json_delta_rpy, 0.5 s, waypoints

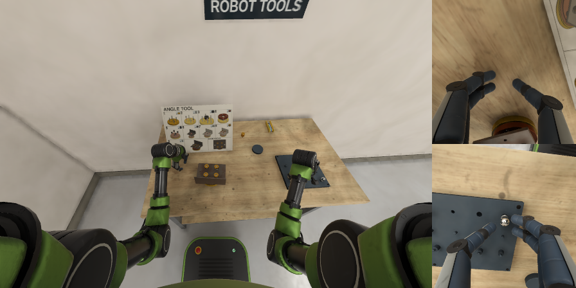R 444 -430 61, -1 0 -100, -25 97 0, 25, tips 0 -21 146, 12 20 147, -12 20 146. L 545 201 34, 0 0 -100, 84 -53 0, 28, tips 0 23 146, 12 -22 147, -12 -22 146. Base. Head 0 52. Camera 109 0 786, 62 0 -79, 0 -100 0

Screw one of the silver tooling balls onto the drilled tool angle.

{"right": {"position": {"x": 0.1, "y": -0.6, "z": -26.0}, "rotation": {"roll": 0.1, "pitch": -0.3, "yaw": 0.0}, "grip": 0.19, "thumb": {"thumb_x": 0.0, "thumb_y": -0.3, "thumb_z": 0.1}, "index": {"index_x": 0.0, "index_y": 0.3, "index_z": 0.1}, "middle": {"middle_x": 0.0, "middle_y": -0.2, "middle_z": 0.0}}, "left": {"position": {"x": -0.6, "y": 0.6, "z": -1.3}, "rotation": {"roll": 0.1, "pitch": 0.0, "yaw": 0.0}, "thumb": {"thumb_x": 0.0, "thumb_y": 0.1, "thumb_z": -0.1}, "index": {"index_x": 0.0, "index_y": -0.1, "index_z": 0.0}, "middle": {"middle_x": 0.0, "middle_y": -0.1, "middle_z": 0.0}}, "head": {"pan": -0.1, "tilt": 0.0}}
